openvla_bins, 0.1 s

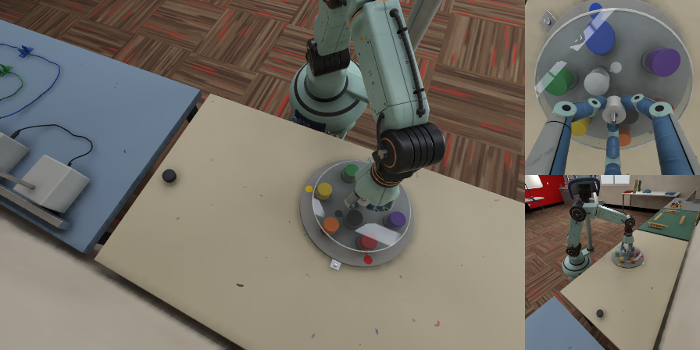R 248 61 651, 5 42 91, -12 90 -41, 24, tips 0 -18 146, 18 12 146, -18 12 147. Base. Camera 703, -6 -42 -91

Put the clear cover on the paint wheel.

128 128 128 128 128 128 20 128 121 130 136 131 131 118 132 132 128 128 128
